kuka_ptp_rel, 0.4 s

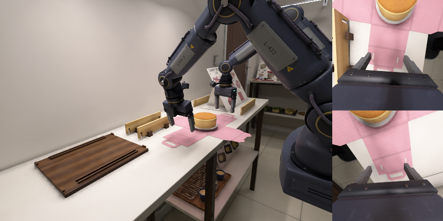R joints -16 41 -10 91 -18 53 122, 510 -152 901, -1 -2 -100, 98 -21 0, 94. L joints 5 37 0 91 0 49 88, 522 194 902, 5 -33 -94, -100 -8 -2, 94. Torso joints 504. Base. Camera 58 739 1179, 69 -67 -28, -71 -71 -4

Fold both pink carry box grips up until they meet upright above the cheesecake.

R: PTP_REL {A1 9.12, A2 0.59, A3 1.67, A4 -1.55, A5 -0.86, A6 -1.89, A7 -16.18}
L: PTP_REL {A1 -6.12, A2 3.16, A3 -8.42, A4 -2.35, A5 -11.69, A6 0.97, A7 4.44}
